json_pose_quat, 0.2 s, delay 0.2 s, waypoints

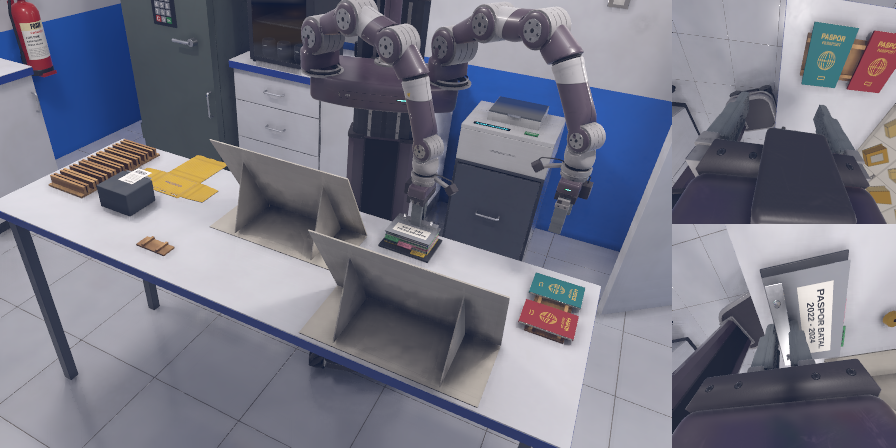R 341 151 65, 0 0 -100, 94 -33 0, 19. L 420 503 170, 0 0 -100, 93 -38 0, 94. Base. Camera 1659 116 915, -82 -12 -56, -17 98 3
{"right": {"position": [0.341, 0.151, 0.065], "rotation": [0.002, 0.816, 0.578, 0.001], "gripper": 0.019}, "left": {"position": [0.420, 0.503, 0.170], "rotation": [0.000, 0.830, 0.558, -0.001], "gripper": 0.094}, "base": [0.000, 0.000, 0.000]}

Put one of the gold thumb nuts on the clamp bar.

{"right": {"position": [0.342, 0.151, 0.070], "rotation": [-0.002, 0.814, 0.581, 0.008], "gripper": 0.045}, "left": {"rotation": [0.004, 0.829, 0.559, 0.003]}, "base": [0.000, 0.001, 0.000]}
